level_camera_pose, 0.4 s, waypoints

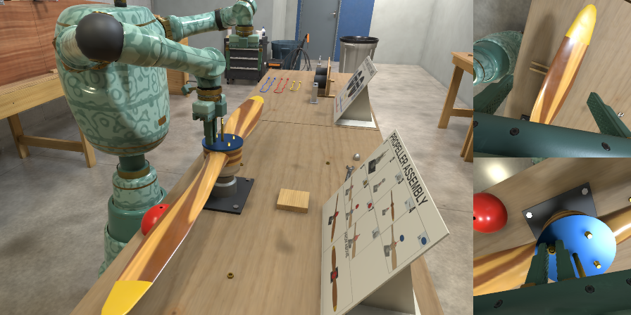R -73 378 882, 0 100 0, 40 0 92, 12. L 29 264 1341, 0 100 0, 99 0 -12, 110. Base. Camera 1433, 0 44 90, 100 0 0
R482594471500600500540500592012 L507566585500600500599500488110 B500500500

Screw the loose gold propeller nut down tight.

R482595470500600500599500516007 L507566585500600499599500488110
